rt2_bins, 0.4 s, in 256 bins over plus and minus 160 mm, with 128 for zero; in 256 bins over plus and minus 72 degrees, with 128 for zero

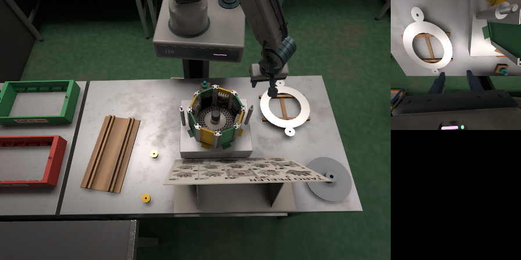R 295 292 162, -26 4 -96, 14 -99 -8, 52. Base. Camera 826 125 848, -42 -7 -90, -11 99 -3

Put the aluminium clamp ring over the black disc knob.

0 117 158 70 119 135 99 135 128 128 128
